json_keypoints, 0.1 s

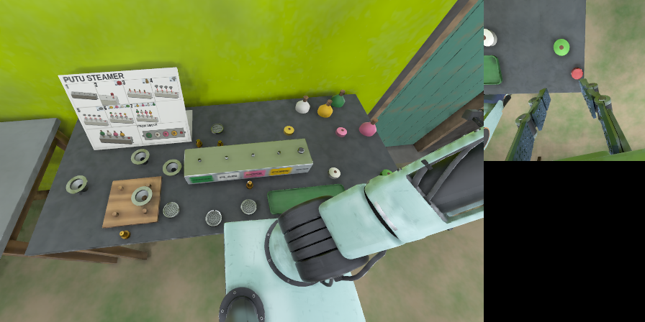R 219 -488 977, 0 2 -100, 26 -96 -2, 55. Base. Head -4 60. Camera -14 130 1530, 50 -4 -87, -8 -100 0
{"arm": {"points": [219.0, -490.3, 1097.4, 209.0, -452.2, 977.9, 228.8, -524.6, 976.8]}, "base": [0.0, 0.0, 0.000], "head": [-0.078, 1.050]}

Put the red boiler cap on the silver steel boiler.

{"arm": {"points": [213.9, -516.8, 1044.4, 203.8, -483.4, 924.3, 223.5, -550.7, 924.4]}}
